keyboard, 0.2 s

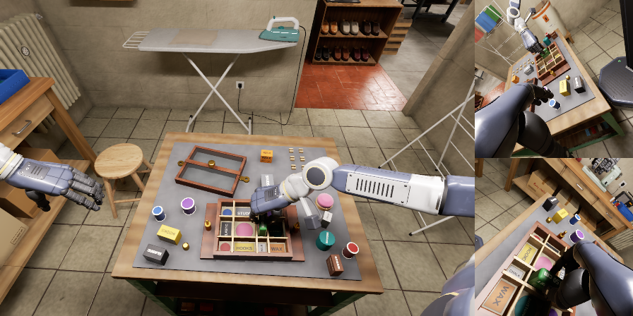R 73 609 308, 0 100 0, -100 0 3, 9, tips 15 30 124, 16 63 125, 7 45 63, -10 42 56, -22 41 51. L -397 485 283, 0 100 0, -100 0 -6, 96, tips 15 12 123, 21 -106 124, 4 -106 125, -13 -107 122, -28 -104 102. Base. Camera 696, 0 74 67, 100 0 0

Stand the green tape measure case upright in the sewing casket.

R> f5 x9
